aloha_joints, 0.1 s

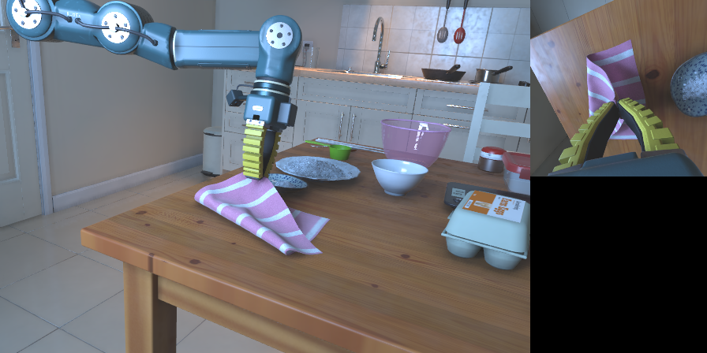R joints -23 10 62 21 -14 -98 19, 466 74 57, 1 -26 -97, -4 97 -26, 0. Torso joints 315. Base. Camera 789 -528 263, -43 85 -29, 88 47 7
[-0.403, 0.180, 1.082, 0.368, -0.247, -1.719, 0.337, 0.00, 0.315, 0.000, 0.000, 0.000]

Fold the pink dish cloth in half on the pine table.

[-0.415, 0.008, 1.192, 0.457, -0.214, -1.695, 0.151, 0.00, 0.315, 0.000, 0.000, 0.000]
